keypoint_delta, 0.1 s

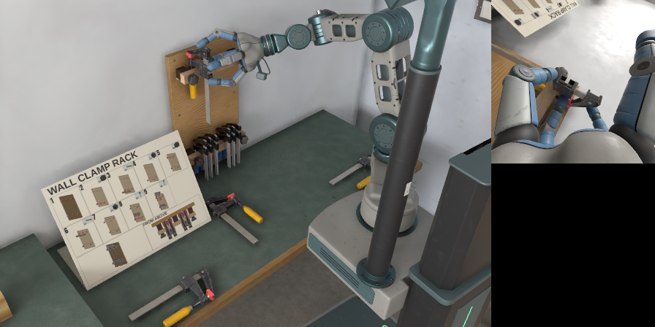R -104 658 1313, -96 25 -13, -28 -90 33, 83, tips 0 -50 157, 123 0 138, 0 52 157, -26 0 161. Base. Camera 1119, 0 61 79, 100 0 0

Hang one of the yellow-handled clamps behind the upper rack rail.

R500501500496487505504513495t500522495i500500500m500463488r505500499 B500500500
